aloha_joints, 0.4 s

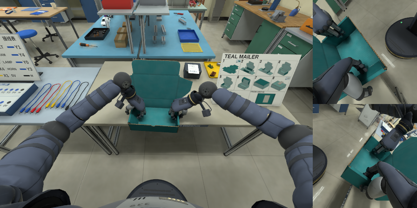R joints 55 41 -67 98 89 -64 -44, 481 -93 47, 0 0 -100, 0 100 0, 4, tips 15 36 124, 23 55 123, 6 56 123, -10 44 55, -22 42 51. L joints 48 30 -50 98 63 -98 -40, 488 146 52, 1 42 -91, 1 91 42, 44, tips 15 -20 124, 24 -78 125, 6 -79 124, -10 -40 63, -21 -40 57. Torso joints 680. Base. Head 2 50. Camera 125 3 587, 64 3 -77, 4 -100 0
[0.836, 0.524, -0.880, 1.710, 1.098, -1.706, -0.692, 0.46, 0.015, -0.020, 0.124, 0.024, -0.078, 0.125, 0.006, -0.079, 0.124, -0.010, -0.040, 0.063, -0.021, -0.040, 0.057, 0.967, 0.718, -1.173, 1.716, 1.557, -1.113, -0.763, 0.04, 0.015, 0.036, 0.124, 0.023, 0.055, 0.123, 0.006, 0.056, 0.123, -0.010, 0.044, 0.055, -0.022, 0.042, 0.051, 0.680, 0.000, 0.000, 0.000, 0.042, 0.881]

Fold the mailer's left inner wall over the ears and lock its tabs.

[0.817, 0.529, -0.885, 1.697, 1.089, -1.680, -0.709, 0.47, 0.015, -0.016, 0.124, 0.024, -0.077, 0.126, 0.006, -0.077, 0.125, -0.010, -0.040, 0.065, -0.021, -0.040, 0.059, 0.957, 0.715, -1.178, 1.703, 1.559, -1.112, -0.771, 0.00, 0.018, 0.057, 0.116, 0.021, 0.046, 0.119, 0.006, 0.050, 0.121, -0.010, 0.043, 0.056, -0.021, 0.041, 0.051, 0.680, 0.000, 0.000, 0.000, 0.043, 0.881]
